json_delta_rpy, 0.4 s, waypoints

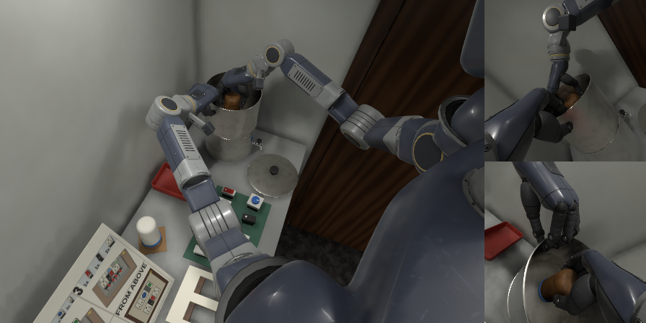R 642 -213 944, 1 0 -100, 83 56 0, 44, tips 15 17 124, 22 76 126, 4 77 126, -12 67 121, -28 70 109. L 626 -129 970, 15 -44 -89, -28 84 -46, 0, tips 15 -39 124, 21 -53 125, 5 -55 124, -13 -65 121, -26 -77 108. Base. Camera 100 283 1638, 40 -43 -81, -64 -76 9

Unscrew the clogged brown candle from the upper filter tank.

{"right": {"position": {"x": -2.2, "y": -1.7, "z": 2.0}, "rotation": {"roll": 0.0, "pitch": 0.6, "yaw": 16.6}, "grip": 0.31, "thumb": {"thumb_x": 2.1, "thumb_y": 37.8, "thumb_z": -12.0}, "index": {"index_x": -0.8, "index_y": -24.9, "index_z": -7.0}, "middle": {"middle_x": 0.9, "middle_y": -16.9, "middle_z": -5.0}, "ring": {"ring_x": 0.6, "ring_y": -3.8, "ring_z": -0.9}, "little": {"little_x": 0.1, "little_y": -0.4, "little_z": 0.0}}, "left": {"position": {"x": 1.0, "y": 0.5, "z": -0.8}, "rotation": {"roll": -0.4, "pitch": 0.3, "yaw": 0.7}, "thumb": {"thumb_x": 5.5, "thumb_y": -23.8, "thumb_z": -10.8}, "index": {"index_x": -0.1, "index_y": 5.7, "index_z": -2.6}, "middle": {"middle_x": -0.4, "middle_y": 11.5, "middle_z": -6.4}, "ring": {"ring_x": 0.0, "ring_y": 4.6, "ring_z": -1.7}, "little": {"little_x": -0.6, "little_y": 3.8, "little_z": 0.2}}}
